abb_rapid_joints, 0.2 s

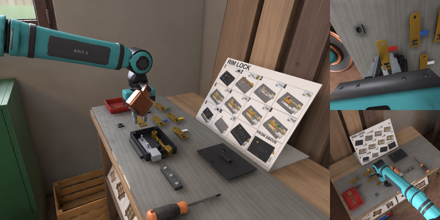R joints -7 6 100 0 74 94, 702 74 76, 0 0 -100, 100 4 0, 26. Camera 464 -708 478, 37 84 -41, 92 -40 0
MoveAbsJ [-6.6,5.6,100.1,0.1,74.3,94.4], vmax, fine, tool0;
g_MoveTo 26.3;

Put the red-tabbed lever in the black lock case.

MoveAbsJ [-2.4,4.5,101.4,-0.1,74.1,90.4], vmax, fine, tool0;
g_MoveTo 20.6;
